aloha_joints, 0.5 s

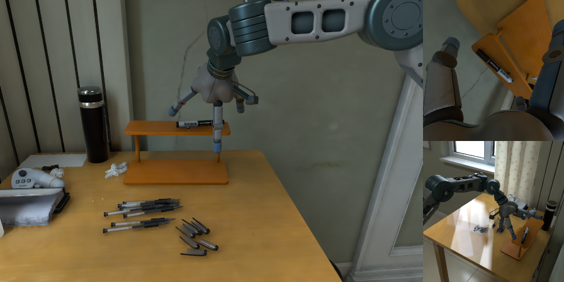R joints -9 -19 44 62 50 42 -70, 795 94 189, 50 -38 -77, 60 80 0, 160, tips 0 -93 158, 124 0 138, 0 94 157, -124 0 138. Torso joints 505. Camera 316 686 422, 57 -72 -39, -78 -63 3
[-0.162, -0.324, 0.769, 1.089, 0.880, 0.730, -1.221, 1.00, 0.000, -0.093, 0.158, 0.124, 0.000, 0.138, 0.000, 0.094, 0.157, -0.124, 0.000, 0.138, 0.505]

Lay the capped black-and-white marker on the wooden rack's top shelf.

[-0.167, -0.473, 0.481, 1.439, 0.960, 0.736, -1.116, 1.00, 0.000, -0.093, 0.158, 0.124, 0.000, 0.138, 0.000, 0.095, 0.157, -0.124, 0.000, 0.138, 0.505]
